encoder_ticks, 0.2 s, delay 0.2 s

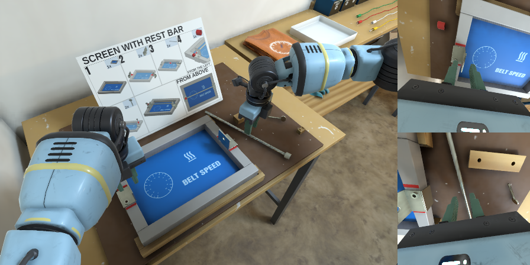R joints 103 15 -98 70 -91 80 37, 565 -82 923, 0 0 -100, 31 -95 0, 28. L joints 115 46 -104 81 -83 82 33, 558 332 990, 0 0 -100, 0 -100 0, 28. Torso joints 473. Base. Camera 209 339 1532, 54 -34 -77, -55 -84 -2
3224,2224,934,2843,1015,2959,2468,28,3356,2577,861,2967,1099,2982,2426,28,473,0,0,2048

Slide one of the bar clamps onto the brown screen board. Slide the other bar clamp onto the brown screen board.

3256,2210,951,2845,1034,2993,2513,28,3356,2577,861,2967,1099,2982,2426,28,473,0,0,2048
